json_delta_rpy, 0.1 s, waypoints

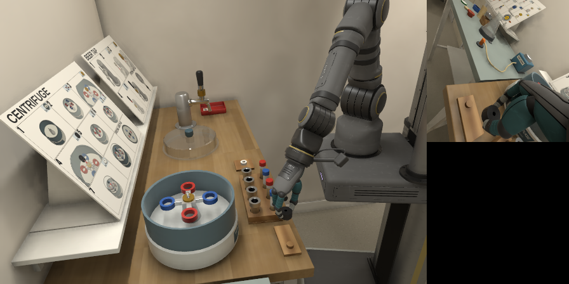R 298 352 81, 0 0 -100, 71 71 0, 14, tips 13 20 104, 13 56 105, 6 38 53. Base. Camera 339 905 563, 17 -87 -47, -99 -15 -9

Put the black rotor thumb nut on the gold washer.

{"arm": {"position": {"x": 7.5, "y": 1.0, "z": 30.5}, "rotation": {"roll": 0.1, "pitch": 0.0, "yaw": 0.1}, "grip": 0.01, "thumb": {"thumb_x": 0.6, "thumb_y": 12.2, "thumb_z": -2.8}, "index": {"index_x": 1.4, "index_y": -12.2, "index_z": -3.3}, "middle": {"middle_x": 0.0, "middle_y": 0.0, "middle_z": -0.1}}, "base": {"forward": 0.0, "left": 0.5, "turn_left": 0.0}}
